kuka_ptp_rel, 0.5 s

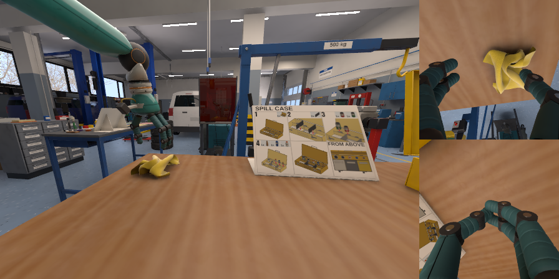R joints 89 72 -69 96 94 -88 -130, 507 -288 1042, 14 -1 -99, -99 9 -14, 0, tips 0 -3 144, 12 2 146, -12 3 146. L joints 117 74 -123 88 113 -59 -64, 533 371 997, 17 1 -99, 0 100 1, 90, tips 0 54 146, 12 -53 147, -12 -53 147. Torso joints 485. Base. Head 22 12. Camera 195 35 1096, 91 36 -21, 37 -93 0

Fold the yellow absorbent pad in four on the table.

R: PTP_REL {A1 0.16, A2 0.14, A3 0.10, A4 0.15, A5 0.03, A6 -0.08, A7 0.07}
L: PTP_REL {A1 -3.77, A2 -4.69, A3 -0.66, A4 -14.09, A5 7.60, A6 -4.86, A7 2.59}
L: GRIP(90.5)
